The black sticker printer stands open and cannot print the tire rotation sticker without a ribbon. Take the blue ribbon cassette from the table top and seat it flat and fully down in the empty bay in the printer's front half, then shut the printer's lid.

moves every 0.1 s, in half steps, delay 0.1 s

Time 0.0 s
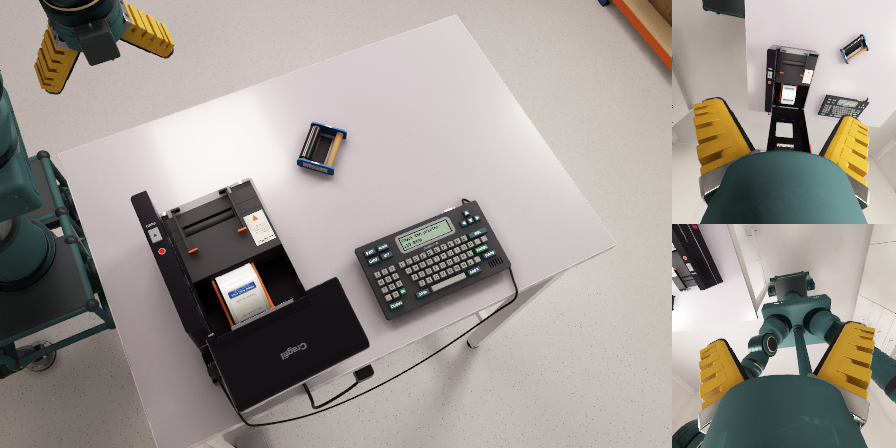C566 R353625329500600500410500457087e280616344 L442643362500600500590500543087e383618418

hold
L506510505500492500500
L518526514500480500500
L535546526500462500500
L550568537500444500500
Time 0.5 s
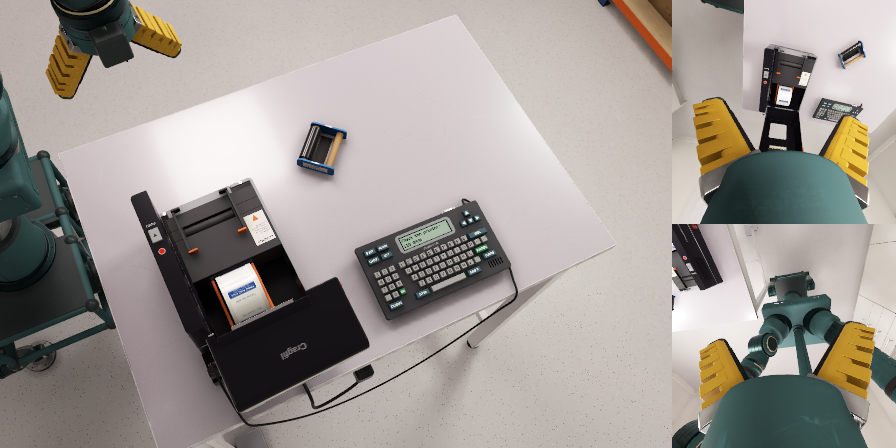C566 R353625329500600500410500457087e280616344 L445647364500600500585500553087e383618418

L561584544500434500500
L567592550500428500500
L568592551500424500500
L568592551500424500500
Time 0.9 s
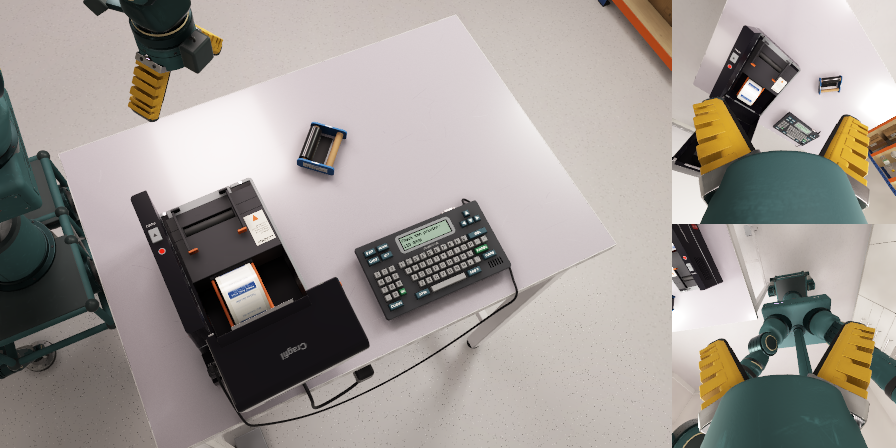C566 R353625329500600500410500457087e280616344 L459666374499600500548500588087e385619417

L570596553500422497500
L571596552500422497500
L571596552500422500500
L571596552500424500500
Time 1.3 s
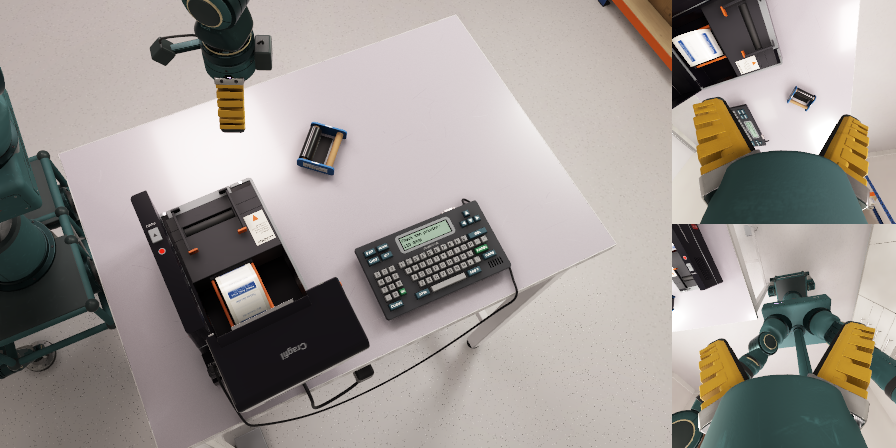C566 R353625329500600500410500457087e280616344 L474687385499600500491500600087e394622413

L571596552500424497500
L571596552500422497500
L571596552500422497500
L570596550500424497500
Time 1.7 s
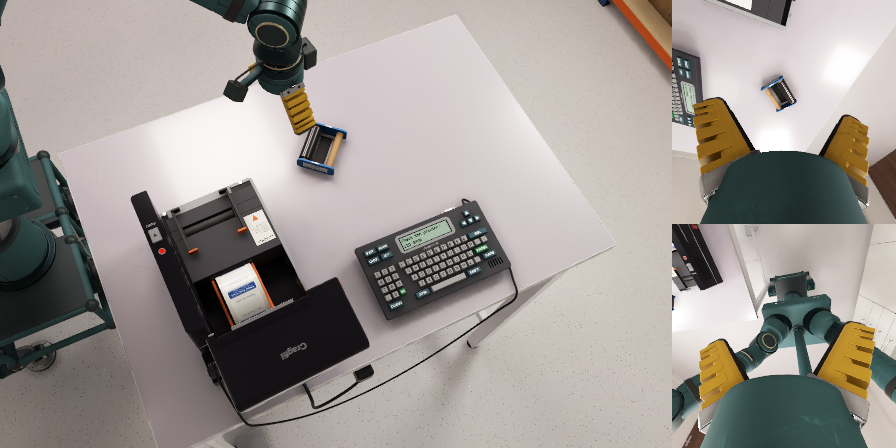C566 R353625329500600500410500457087e280616344 L489707397499600500438500578087e409629407

L562598546500430500500
L553600538499442498500
L542602529500456497500
L529602518500470497500
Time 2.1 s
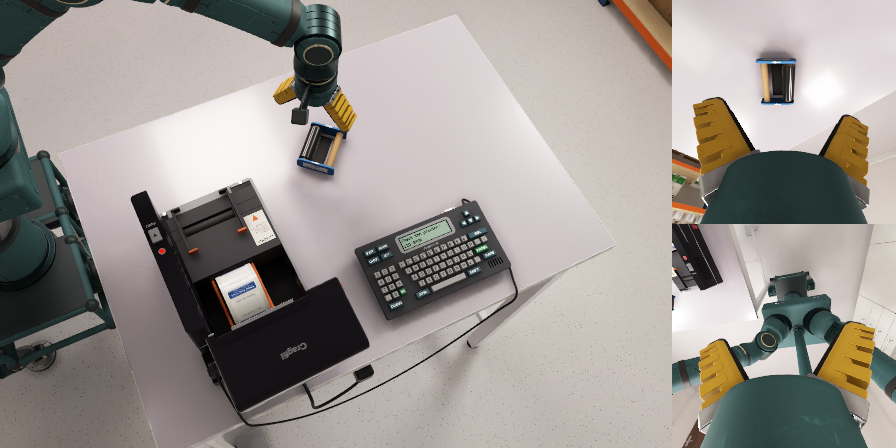C566 R353625329500600500410500457087e280616344 L502729406499600500408500539087e424642403

L516584508500484497500
L507560502500494500500
L502534499
hold
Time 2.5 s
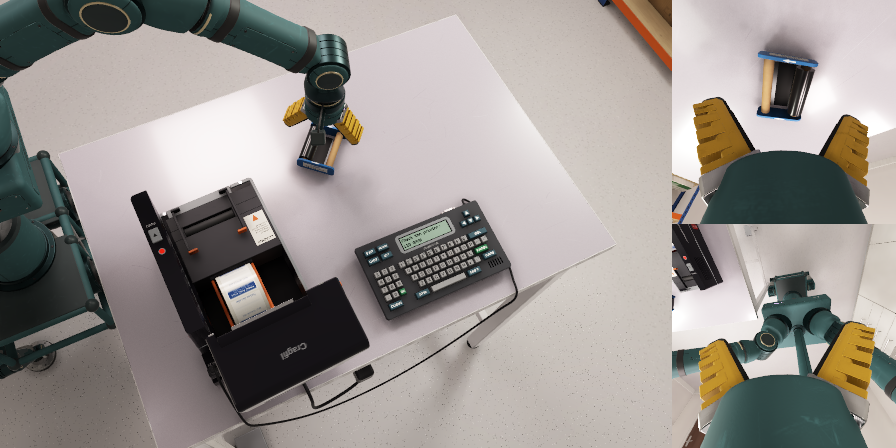C566 R353625329500600500410500457087e280616344 L505746408499600500404499529087e433653401

hold
hold
hold
L500516500
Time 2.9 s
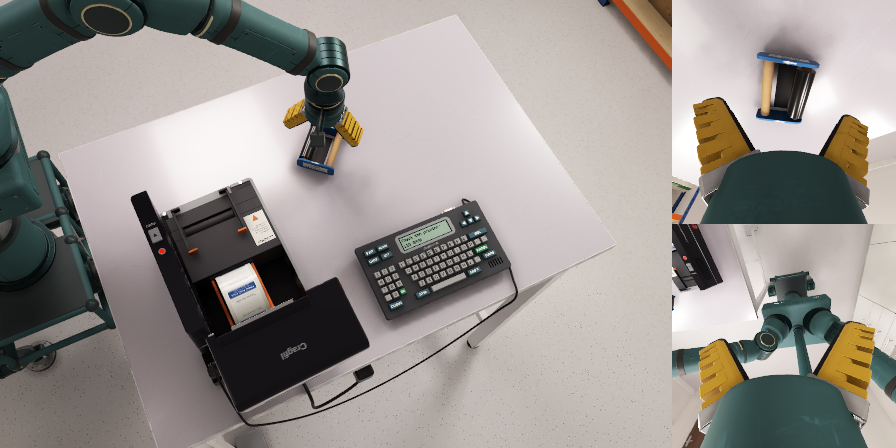C566 R353625329500600500410500457087e280616344 L505746408500600500404500529087e433654401

L499532498
L499546498
L500552497
L499548498
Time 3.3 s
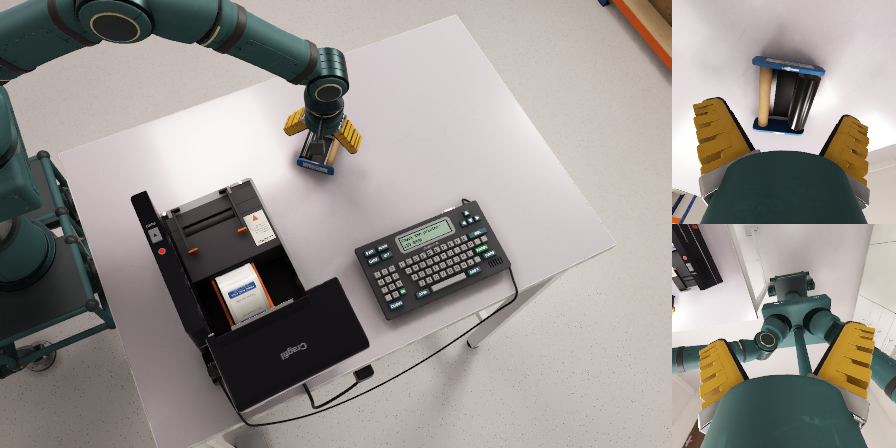C566 R353625329500600500410500457087e280616344 L505754408499600500404499529087e435657401

L499536498499500498460
L499522498499500498460
L500510500502500499460
L500504500
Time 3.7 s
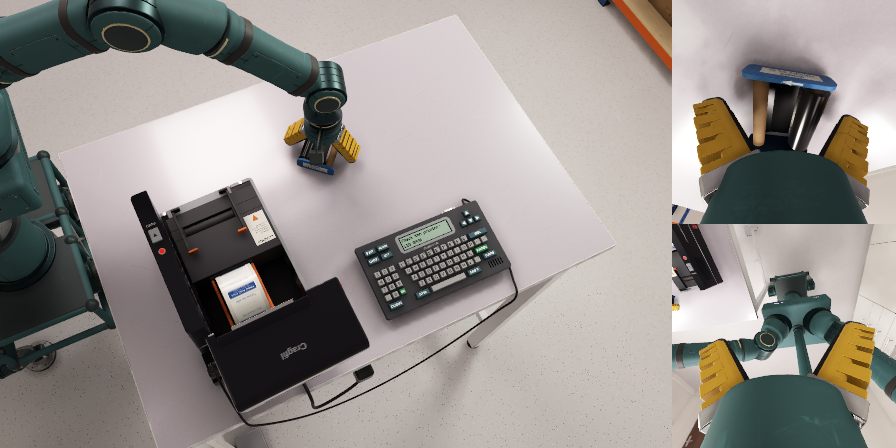C566 R353625329500600500410500457087e280616344 L505761408500600500404500529087e438661400

L500502500
L500502500500500500460
L500500500500500500490
L500500500500500500490
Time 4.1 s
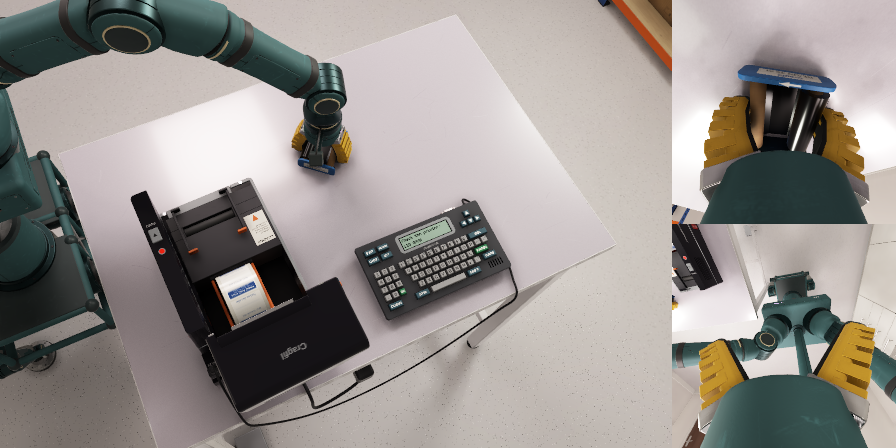C566 R353625329500600500410500457087e280616344 L505761408500600500404500529063e438661400

L500500500500500500490
L500500500500500500490
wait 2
L500478500
L500454500e484472509
L498420497500506500500
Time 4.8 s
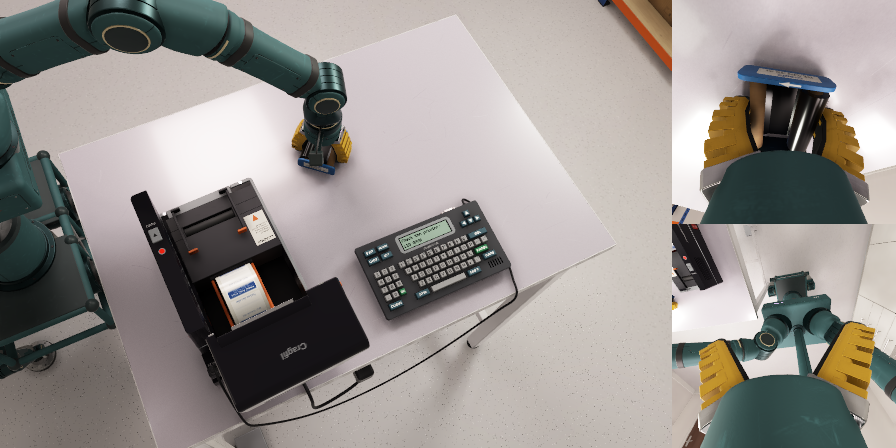C566 R353625329500600500410500457087e280616344 L505760408500600500404500529063e437660400

L491400492500518500500
L480396480500548500500
L466406468500578503500
L458430461500594503500
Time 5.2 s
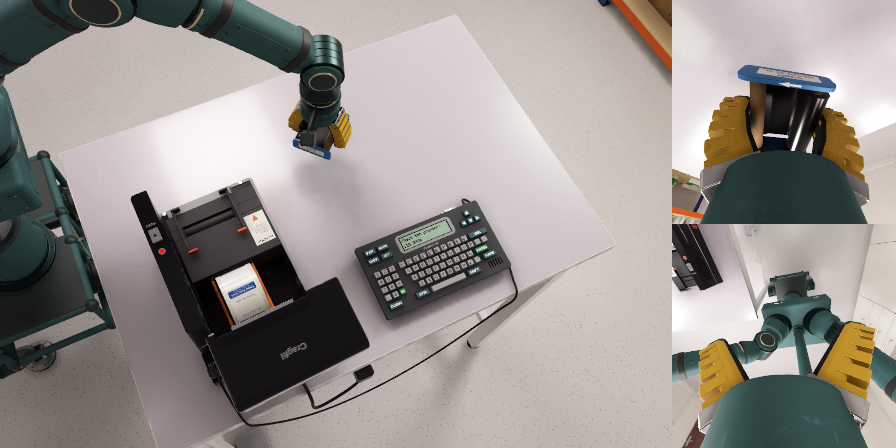C566 R353625329500600500410500457087e280615344 L503740406501600500411501546063e429648402

L458456457501600502500
L458476457500602500500
L456484455500602500500
L455490456501602502500
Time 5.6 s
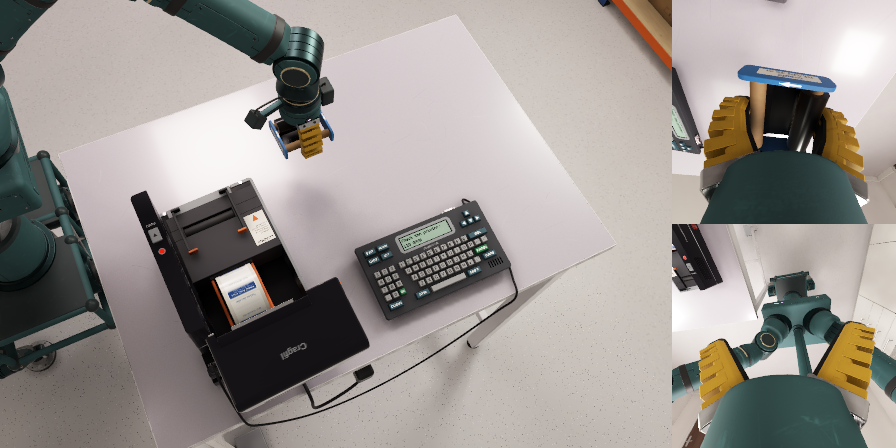C566 R353625329500600500410500457087e280615344 L493729397501600500465500594063e420638405

L458496457501600502500
L459500458498600501500
L456500458498602501500
L456498458500604500500
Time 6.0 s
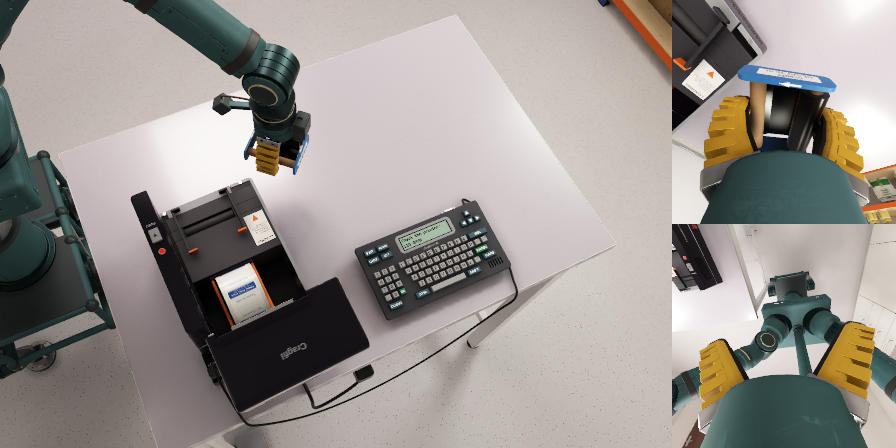C566 R353625329500600500410500457087e280615344 L484728387500600500540500592063e415634406

L456498458500602500500
L458500457500600500500
L458500457501600502500
L456500455501604502500
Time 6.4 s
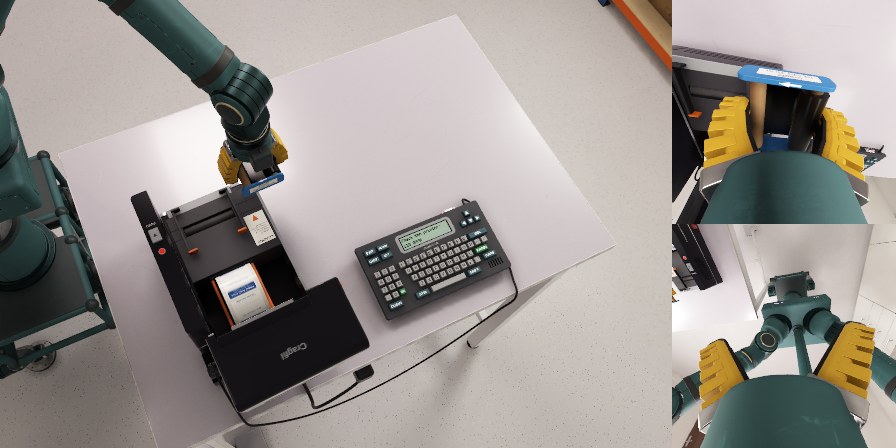C566 R353625329500600500410500457087e280615344 L474728378501600500593500538063e411631407

L456500458500600500500
L456500458498602501500
L459498458498600501500
L459500458500596500500
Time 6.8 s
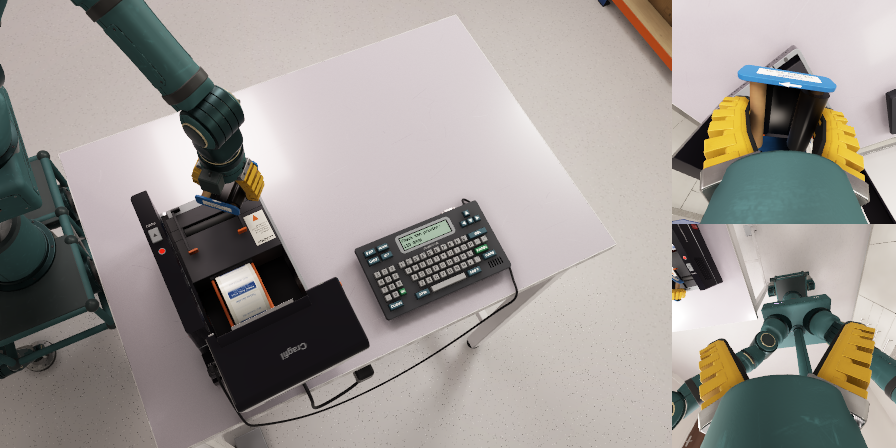C566 R353625329500600500410500457087e280615344 L464728369500600500592500462063e408629406

L462504463500586500500
L472516473500564500500
L484524485498538501500
L494518495498516501500
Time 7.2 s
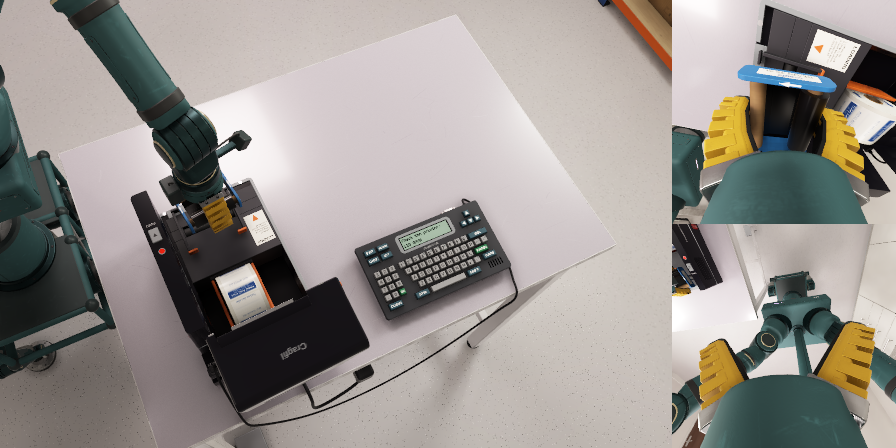C566 R353625329500600500410500457087e280615344 L457729361500600500552500415063e407628405

L499504498500504500500
hold
hold
L500516500
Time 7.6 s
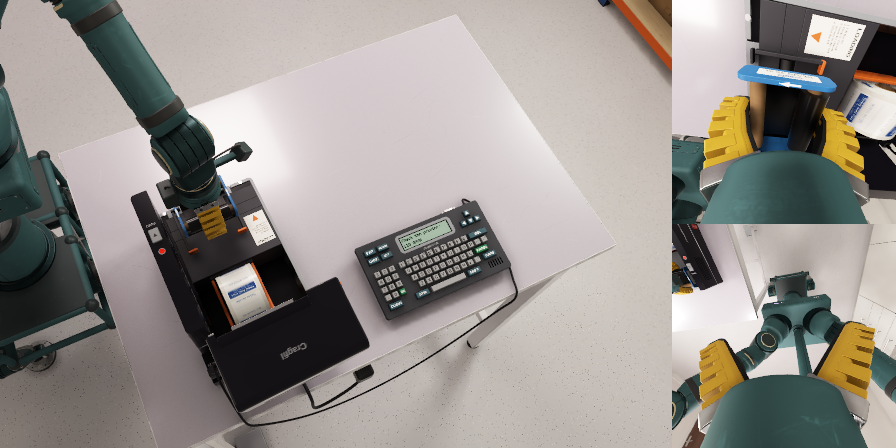C566 R353625329500600500410500457087e280615344 L456731360500600500545500411063e408629405

L502530499e520514500
L502538499
L500540500
L500534500
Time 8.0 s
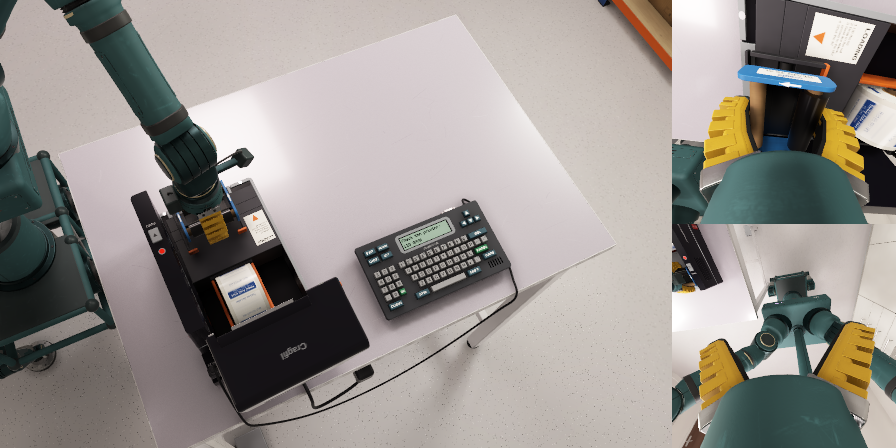C566 R353625329500600500410500457087e280616344 L456737360500600500545500411063e412631404

L500526500
L500520500
L500516500500500500520
hold
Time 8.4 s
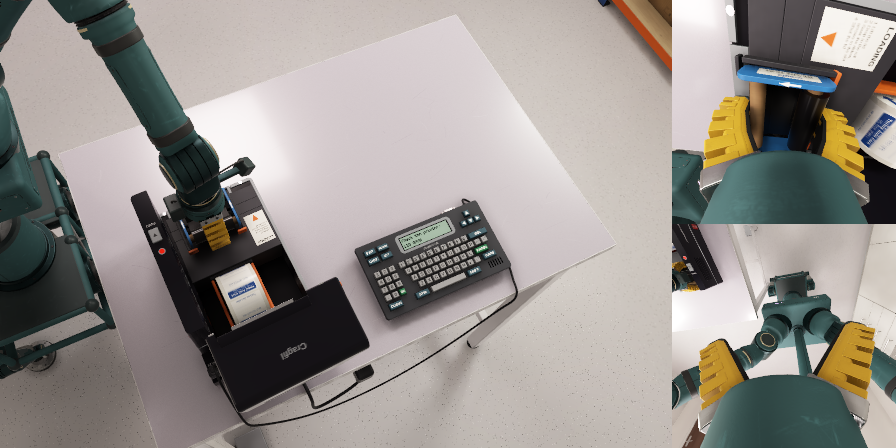C566 R353625329500600500410500457087e280616344 L456743360500600500545500411063e416634403

L500504500
hold
hold
hold
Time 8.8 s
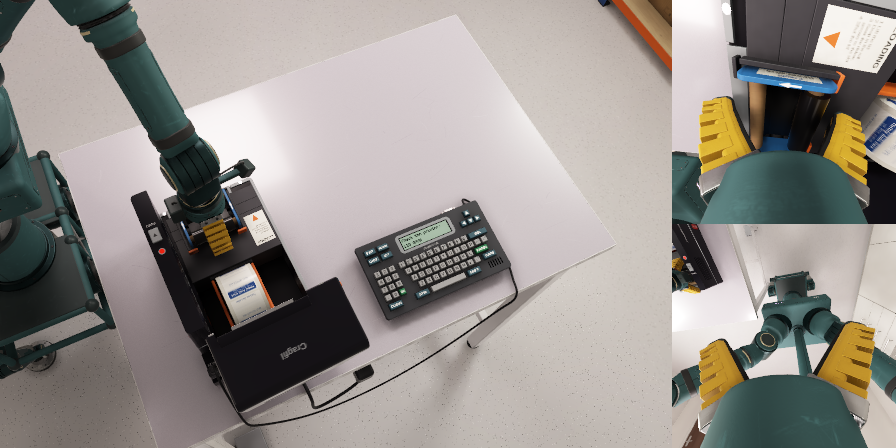C566 R353625329500600500410500457087e280616344 L456745360500600500545500411086e416635403

hold
hold
hold
L500478500
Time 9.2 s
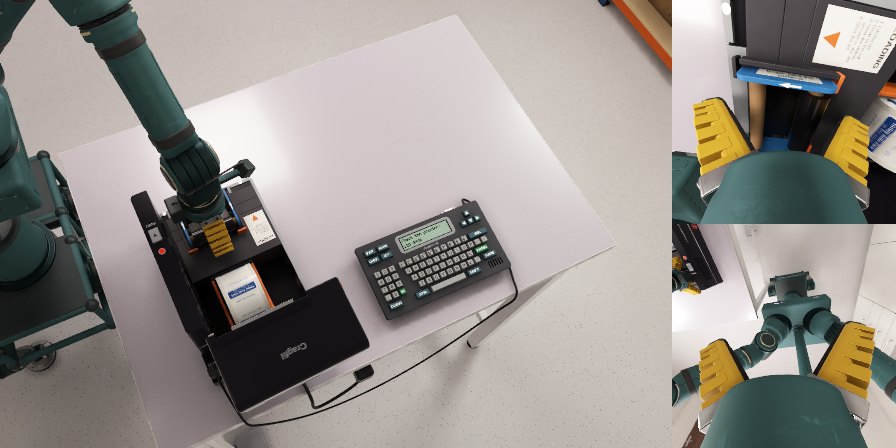C566 R353625329500600500410500457087e280616344 L456745360500600500545500411087e416635403

L500454500
L500424497
L502404493499500498500
L508390481495502494500
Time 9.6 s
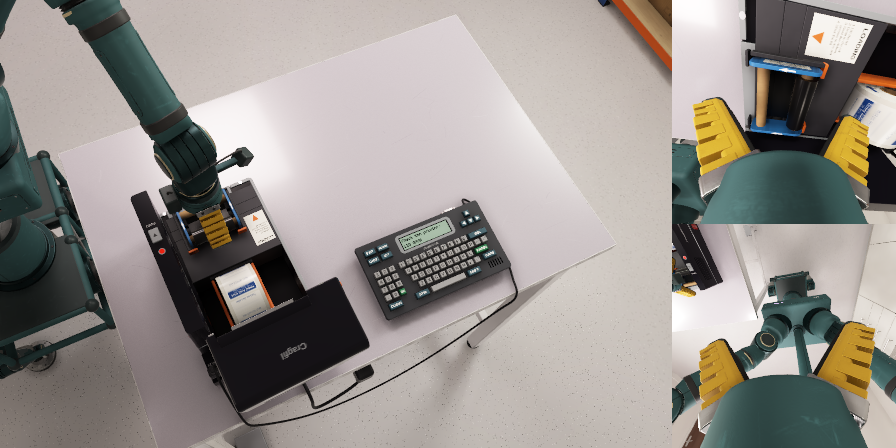C566 R353625329500600500410500457087e280616344 L456732359500600500545500411087e411631405

L516388465490502490500
L525396446485500486500
L534400429480500483500
L538406417476502478500
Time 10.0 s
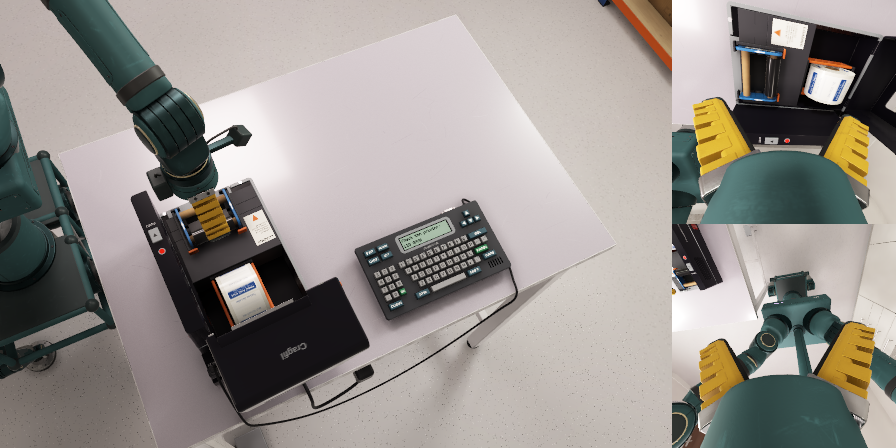C566 R353625329500600500410500457087e280615344 L460708350509599490544487411087e401624407

L541412414476502475500
L541412412474502475500
L542412409474504475500
L543412410474504475500
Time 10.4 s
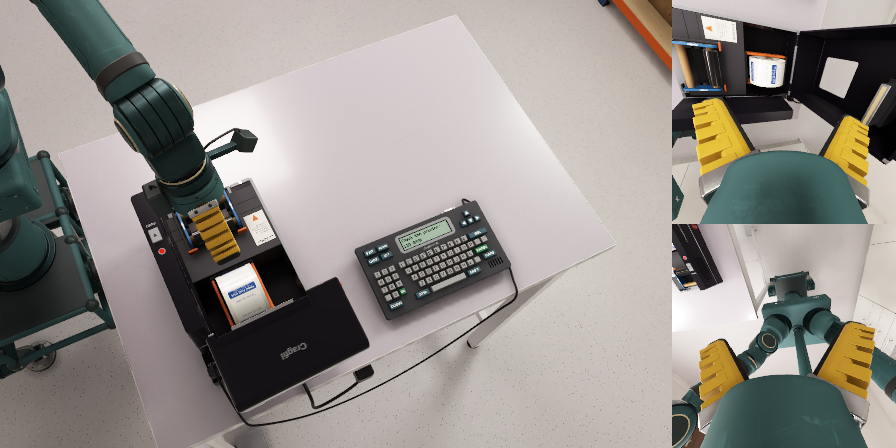C566 R353625329500600500410500457087e280616344 L469689332526593472539464415087e400624406

L542412409474506475500
L540414410474506475500
L543416408475506474500
L546430405479504478500
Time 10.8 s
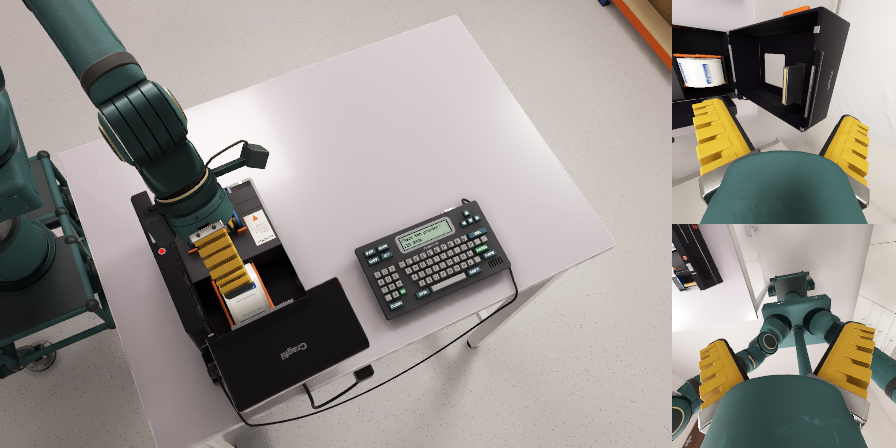C566 R353625329500600500410500457087e280616344 L478669312540579454526442423087e404626400

L549448398482504483500
L552478396489504488500
L552500396492502493500
L543524418
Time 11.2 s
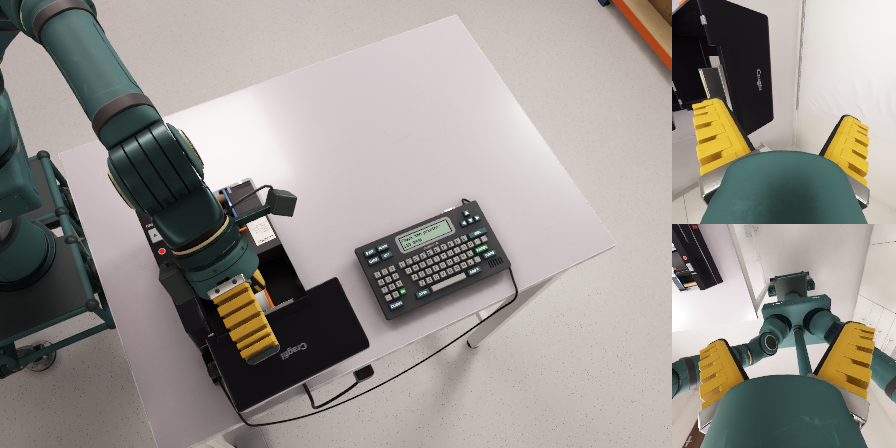C566 R353625329500600500410500457087e280615344 L488660290546570445518432429087e414635386

L528538447
L514538475
L505532496
L500518503
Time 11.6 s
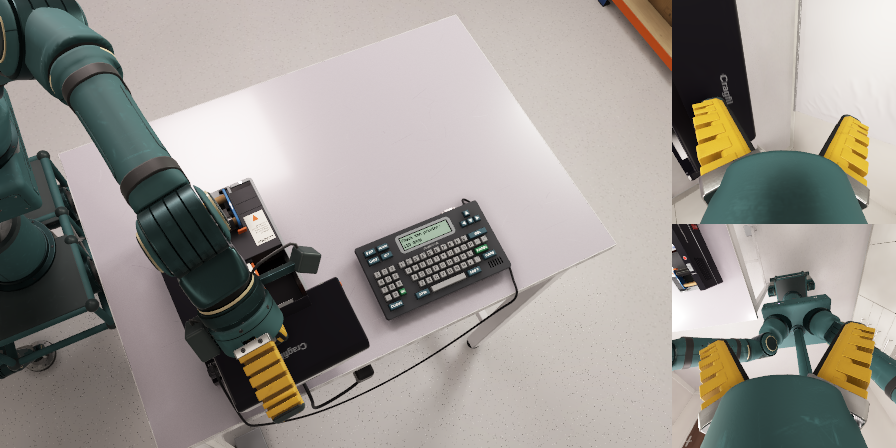C566 R353625329500600500410500457087e280616344 L494667280547569444517431430087e420645373

hold
hold
L492504516
L484500535503500500500
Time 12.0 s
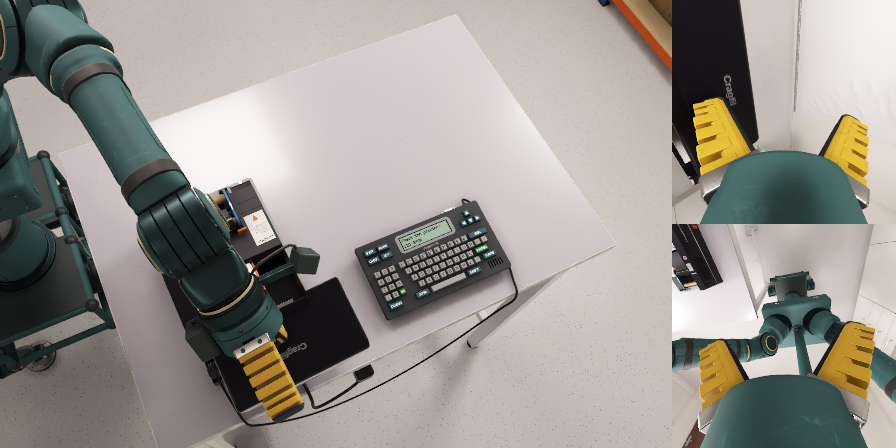C566 R353625329500600500410500457087e280615344 L493667280547568444517431430086e420644374

L473498558505498504500e485464556
L467498572506498505500
L461504584508498507500
L457512592508498507500
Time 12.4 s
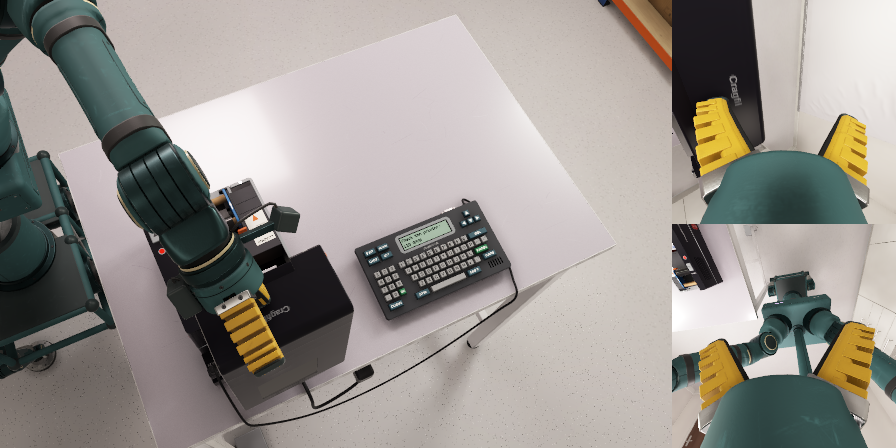C566 R353625329500600500410500457087e280615344 L487665293546571447519434428085e416636385

L453522598508498507500
L453530598509498508500
L455542596509498508500
L457548590508498507500
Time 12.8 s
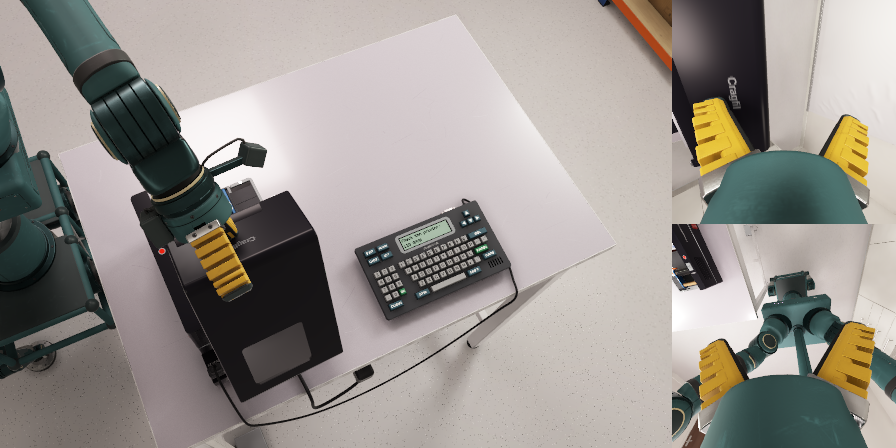C566 R353625329500600500410500457087e280615344 L477669314544576452524439424087e404626401

L459558588508498507500
L461564584508498507500
L463574580508498507500
L465578574506500505500
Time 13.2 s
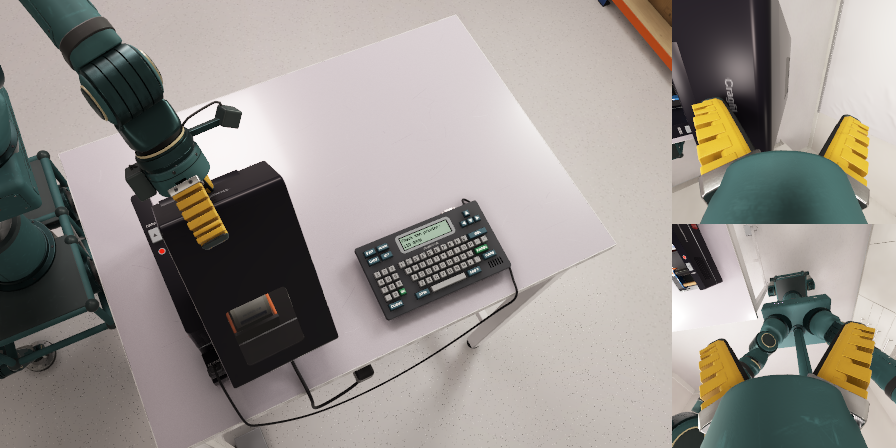C566 R353625329500600500410500457087e280615344 L467680333541581457528445421087e391620410

L469584568506500505500
L472590563506498505500
L477592552506498505500
L482588543505500506500
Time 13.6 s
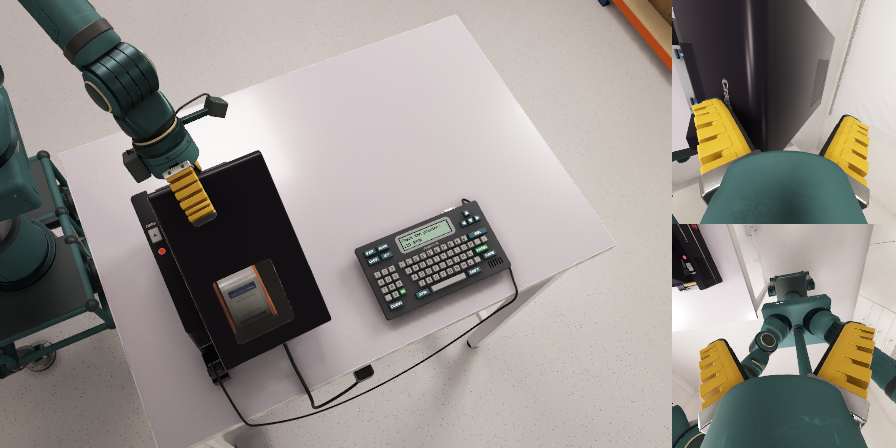C566 R353625329500600500410500457087e280615344 L460697348538585463531451419087e384618414

L487578532504500505500
L491566522504500502500
L495558516504500502500
L497550512501500502500
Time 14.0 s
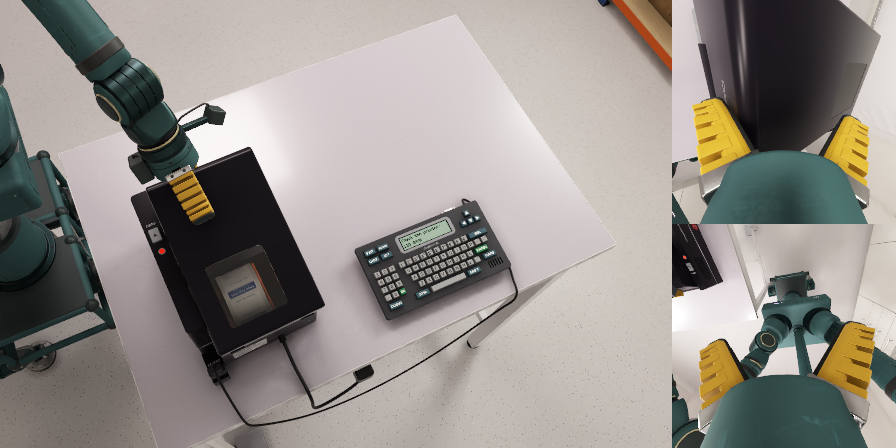C566 R353625329500600500410500457087e280615344 L456713356535588466533455417087e386619414

L497544510501500502500
L498538507501500502500
L499532506501500502500
L499530506501500502500
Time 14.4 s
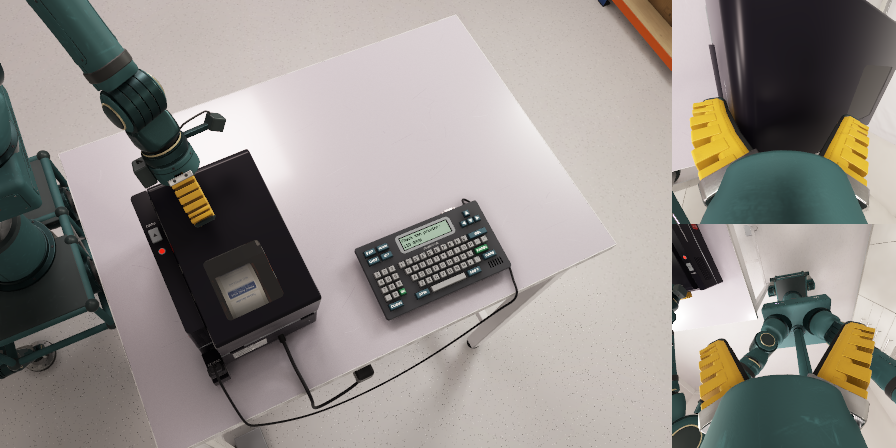C566 R353625329500600500410500457087e280615344 L455722359533588468534457417087e390620413

L501526504
L500526503501500502500
L501524502
L503520500501500502500
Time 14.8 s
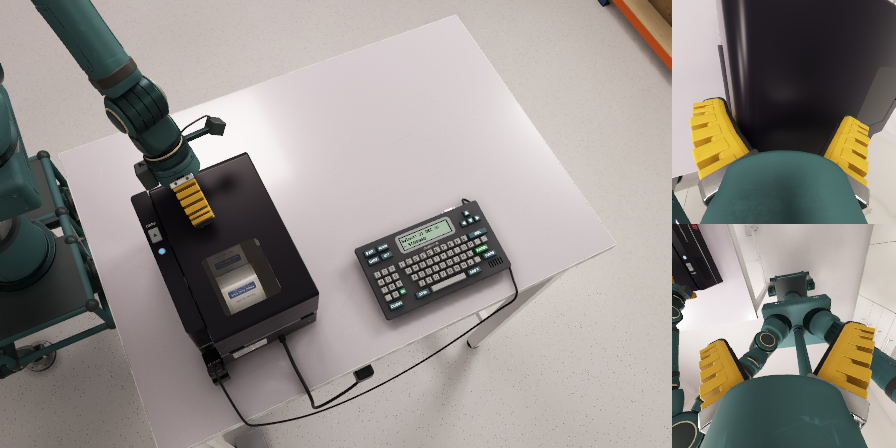C566 R353625329500600500410500457087e280615344 L454727361532589468535458416087e393621412

L502512499
L503510498
hold
hold
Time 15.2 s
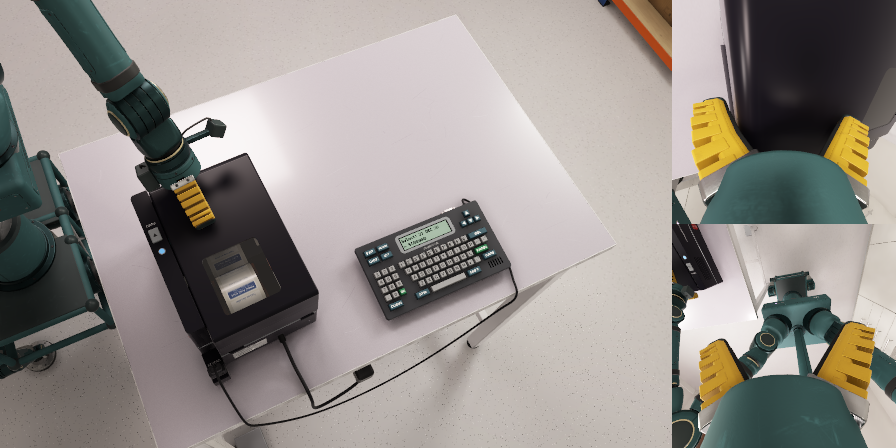C566 R353625329500600500410500457087e280615344 L454729361532589469535458416087e395622412

L499488508
L492468523502500499500
L484438535504498502500
L478416537508498504500
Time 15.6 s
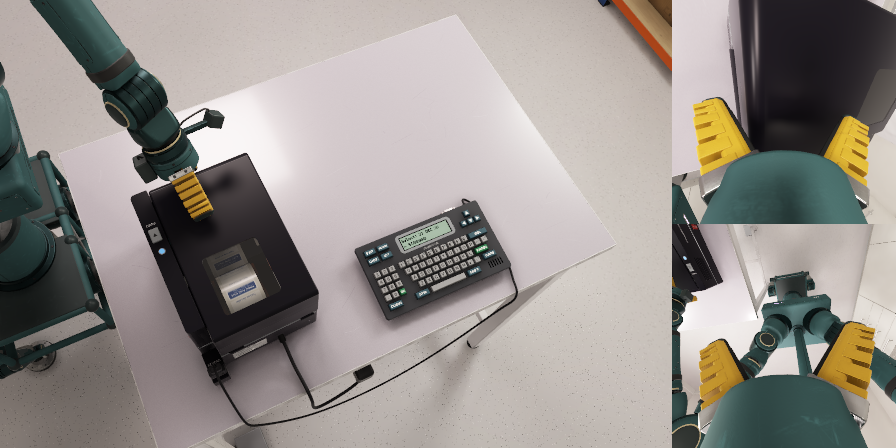C566 R353625328500600500410500457087e280615344 L453724364532590470535459416087e391620413

L483400530512498506500e411478514
L490400520514498509500
L496420511513498508500
L498448507509498506500
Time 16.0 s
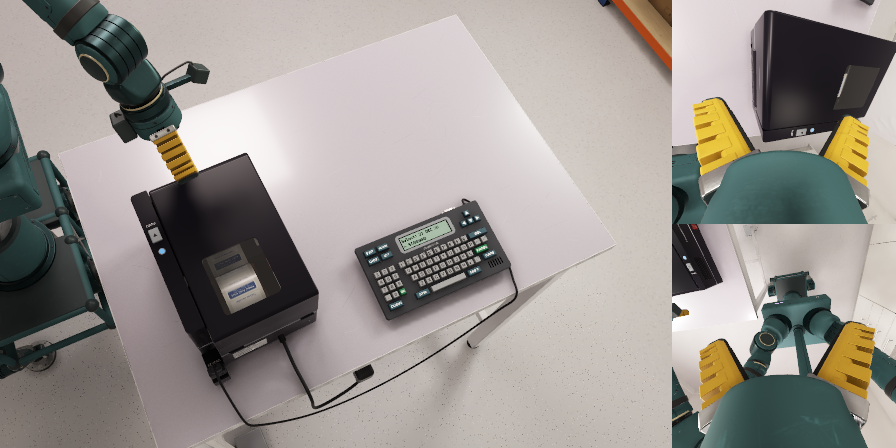C566 R353625329500600500410500457087e280616344 L449703370529593478538468413087e373616417

L499472506
hold
hold
hold
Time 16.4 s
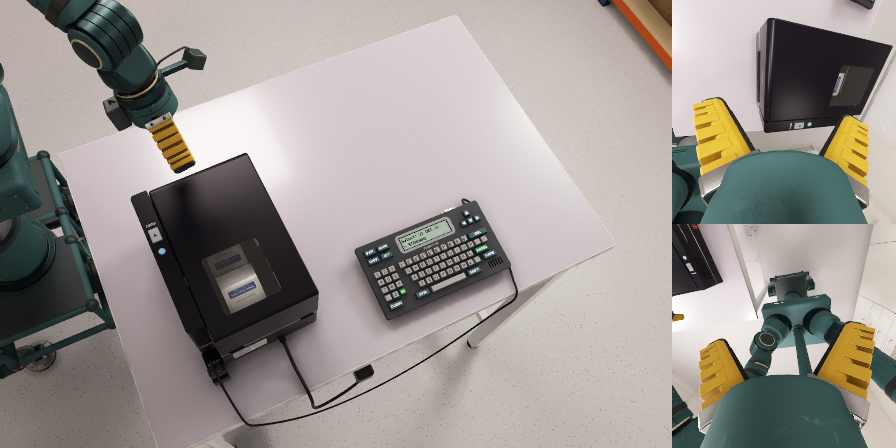C566 R353625329500600500410500457087e280616344 L449698371527594481539471413087e369615417

hold
hold
hold
hold
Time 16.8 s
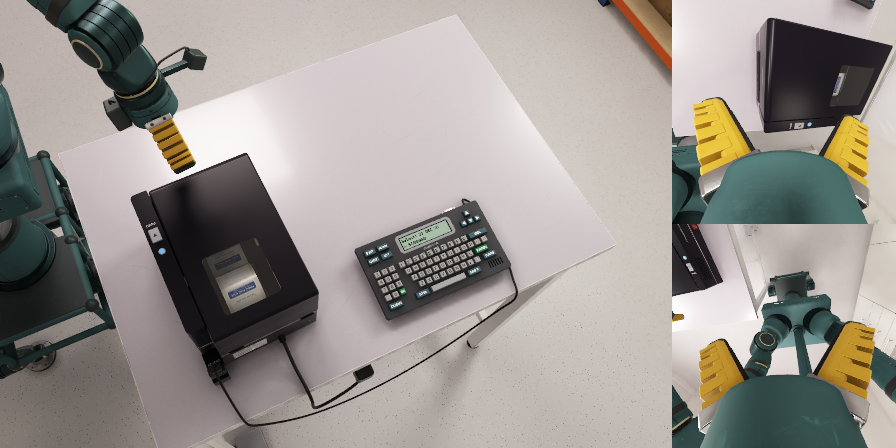C566 R353625329500600500410500457087e280616344 L449698371527594481539471413087e369615417

hold
hold
hold
hold
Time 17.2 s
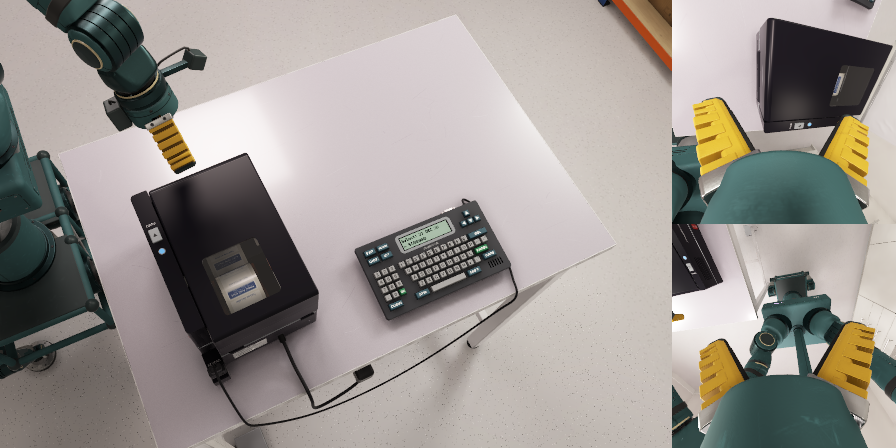C566 R353625329500600500410500457087e280616344 L449698371527594481539471413087e369615417

done
